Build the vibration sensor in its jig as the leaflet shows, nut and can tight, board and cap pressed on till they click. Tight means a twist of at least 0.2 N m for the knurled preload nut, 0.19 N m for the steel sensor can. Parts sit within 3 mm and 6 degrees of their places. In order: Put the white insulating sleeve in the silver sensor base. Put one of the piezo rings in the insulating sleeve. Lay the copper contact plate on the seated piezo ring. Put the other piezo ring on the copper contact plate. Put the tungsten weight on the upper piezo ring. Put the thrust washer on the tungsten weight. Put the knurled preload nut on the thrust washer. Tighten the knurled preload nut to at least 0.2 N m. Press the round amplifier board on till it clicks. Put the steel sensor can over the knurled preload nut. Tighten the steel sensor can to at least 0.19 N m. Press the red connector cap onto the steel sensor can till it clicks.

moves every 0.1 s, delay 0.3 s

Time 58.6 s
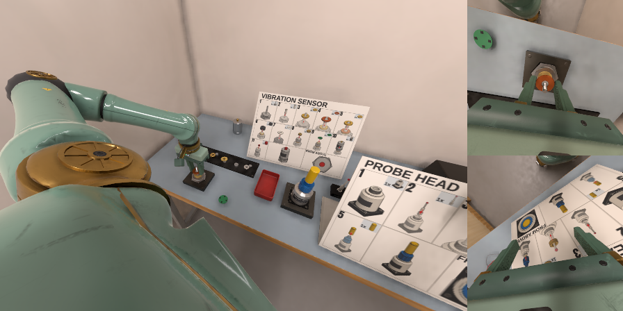C545 R628578270500600500429500570110e612514200 L462624349500600499409500542035e401536327 E548545

L499504500
L500504500
L500504500
L499505500
L499504500
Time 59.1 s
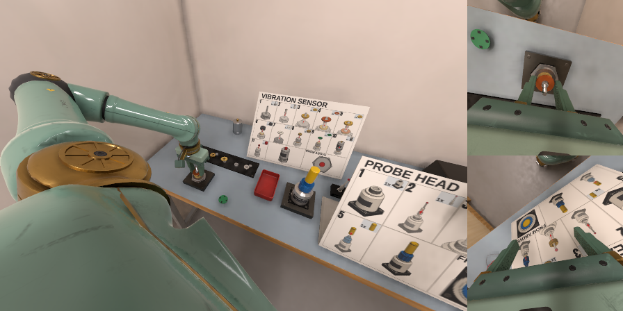C545 R628578270500600500429500570110e612514200 L462626350500600499409500543035e402536328 E548545

L500504499
L500504499
L499503499
L499502499
L499501500
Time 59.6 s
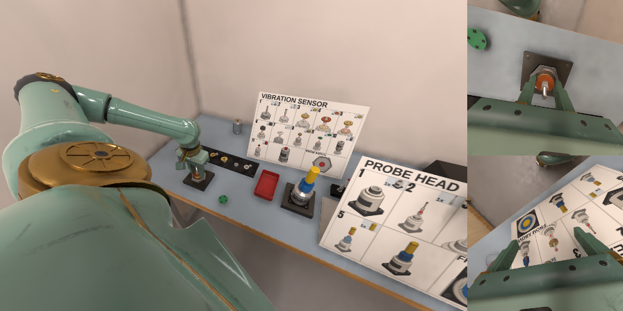C545 R628578270500600500429500570110e612514200 L462628350500600499409500542035e402537328 E548545

hold
L499500500
L500501500
hold
L500500500
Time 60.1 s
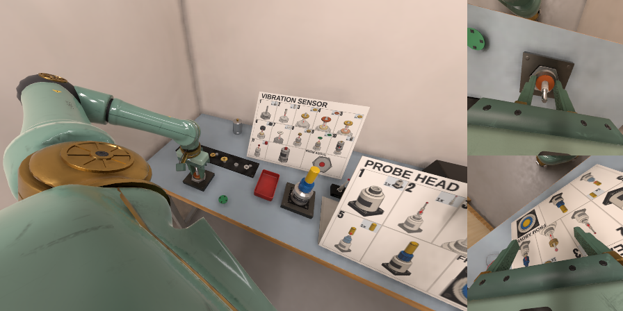C545 R628578270500600500429500570110e612514200 L462630350500600499409501542035e403537329 E548545

hold
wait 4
L500499500500500500514
L500499500500500500511
L500499499
hold
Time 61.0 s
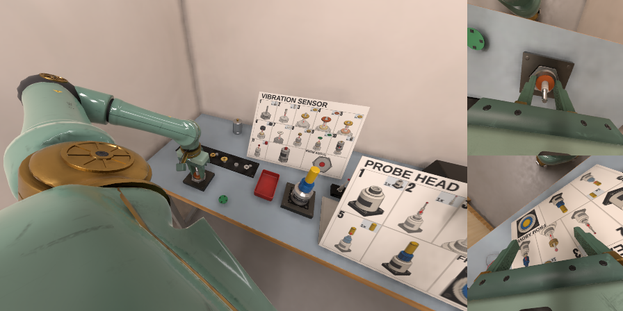C545 R628578270500600500429500570110e612514200 L462630350500600499409500542035e403538329 E548545

hold
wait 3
L500496501
L502492504
L506491509500498499500
L510492514500496499500
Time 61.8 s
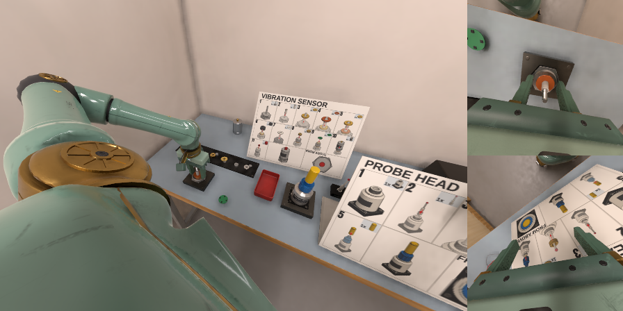C545 R628578270500600500429500570110e612514200 L462630349500600499409500542046e403538329 E548545

L512494517499494500500
L514496519499491500500
L515499518497488500500
L515501517496486500500
L514502516496485500500
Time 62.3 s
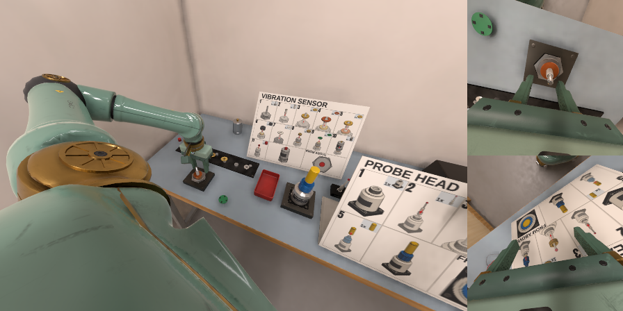C545 R628578270500600500429500570110e612514200 L465626355501600499407501538046e405539331 E548545

L514502516496485500500
L514502515495485500500
L514502514495485500500
L514502514496485500500
L514502515496485500500
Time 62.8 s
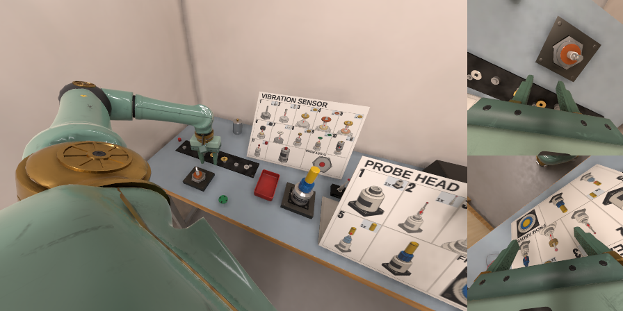C545 R628578270500600500429500570110e612514200 L473626364502600492401503514046e412544337 E548545

L514501514496486500500
L513501513496487500500
L513504512497489500500
L513507511498491500500
L511507508499493500500
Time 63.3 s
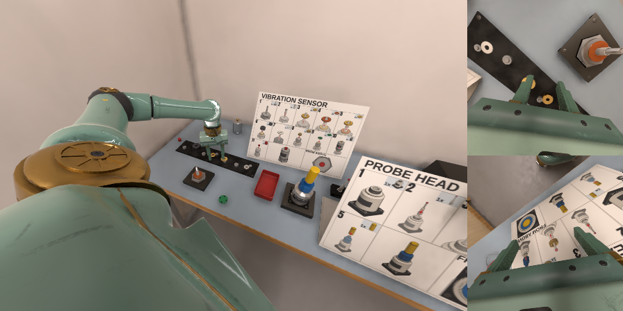C545 R628578270500600500429500570110e612514200 L480627372505599484401503486046e421550342 E548545

L508506506499495500500
L505503505499496500500
L502501503
L501500501
hold
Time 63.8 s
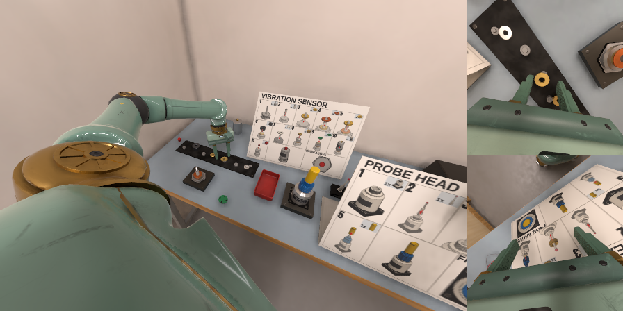C545 R628578270500600500429500570110e612514200 L486631377507598480404501471046e429554345 E548545

hold
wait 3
L500501499
L500502499
L500504499
L500504499
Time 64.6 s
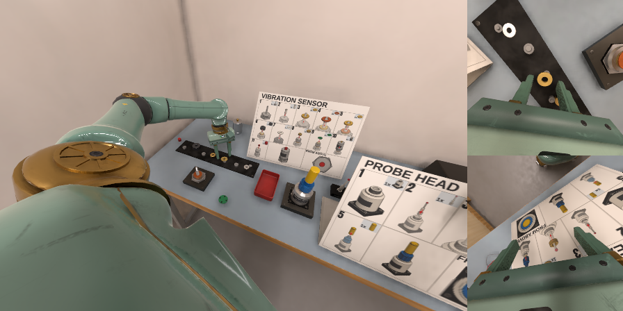C545 R628578270500600500429500570110e612514200 L487631378508598480405501469046e430554345 E548545

L501505499
L501505500
L500504500
L500503500
L500502499
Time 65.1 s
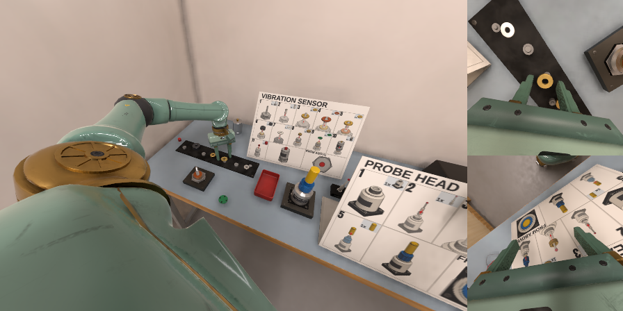C545 R628578270500600500429500570110e612514200 L488634378508598480405501469046e430555345 E548545

hold
L500500499
hold
hold
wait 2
L500500500500500500496
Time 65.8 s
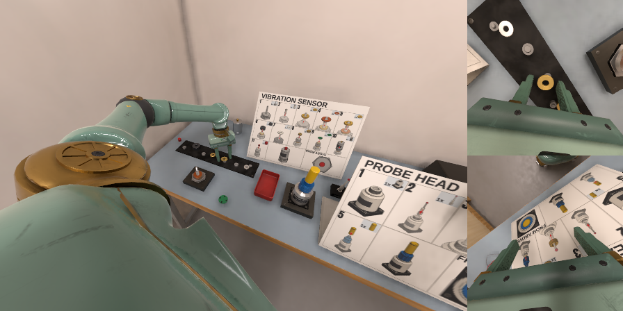C545 R628578270500600500429500570110e612514200 L488635378508598480405501469046e431556345 E548545

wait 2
L499500499500500500496
hold
L499499499500500500496
hold
L500500500500500500496
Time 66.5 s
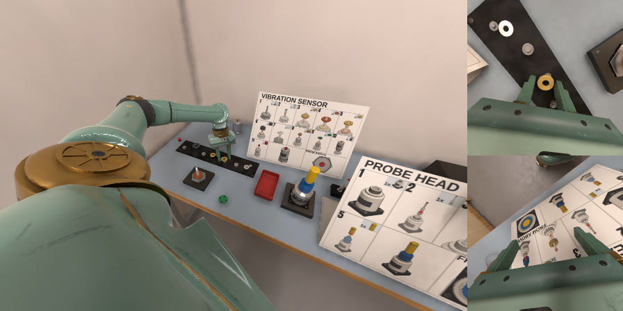C545 R628578270500600500429500570110e612514200 L488635378508598480405501469038e431556345 E548545

hold
L500500500500500500496
hold
L500500500500500500496
hold
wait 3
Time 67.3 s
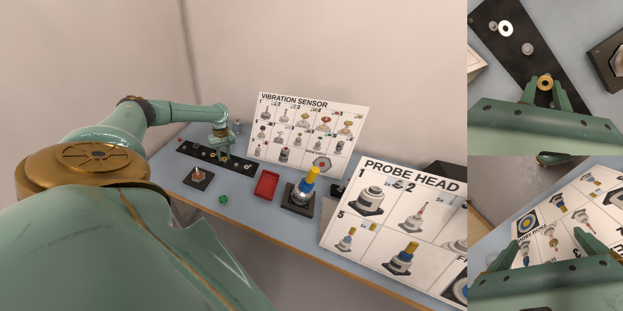C545 R628578270500600500429500570110e612514200 L488635378508598480405501469030e431556345 E548545

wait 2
L500495500
L499491501
L497485500501502500500
L496481498502505500500
L493478493503510500500
L490477488504514500500
L488477486504516500500
L487479485504516500500
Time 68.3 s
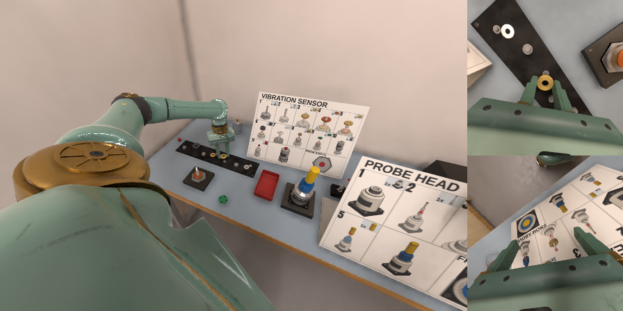C545 R628578270500600500429500570110e612514200 L487630378507598481404502472030e429554345 E548545

L485484483504516500500
L483489481504516500500
L482490480504516500500
L482490480504516500500
L482491480504516500500
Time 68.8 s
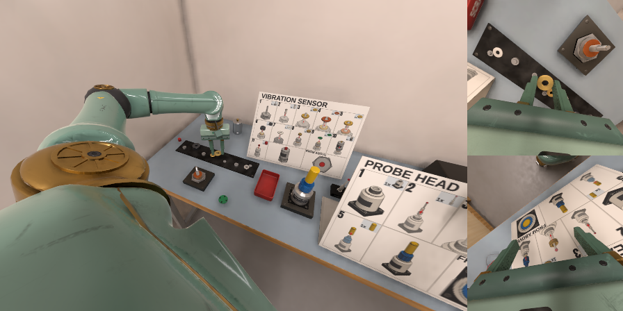C545 R628578270500600500429500570110e612514200 L481619371503599488400503499030e419547341 E548545

L481494479503514500500
L481497479502512501500
L483499480502509501500
L485499482502507500500e486492486
L486499485502506500500e485494485
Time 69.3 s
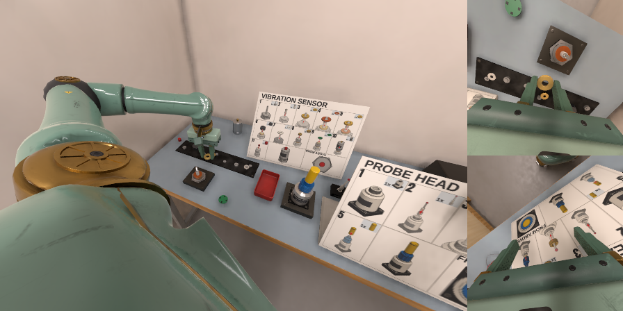C545 R628578270500600500429500570110e612514200 L471615360501600496404502528030e407540333 E548545

L489500488501504500500
L491501490500503500500
L494500493500502500500
L496500496500502500500
hold
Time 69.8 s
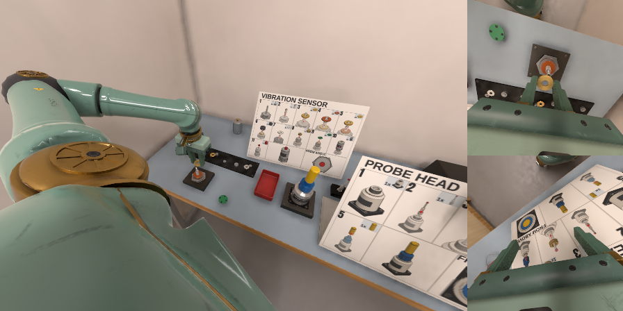C545 R628577270500600500429500570110e612514200 L463614351500600499408500540030e400535325 E548545

hold
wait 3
L500500499
L501501500
L501502500
L500503500
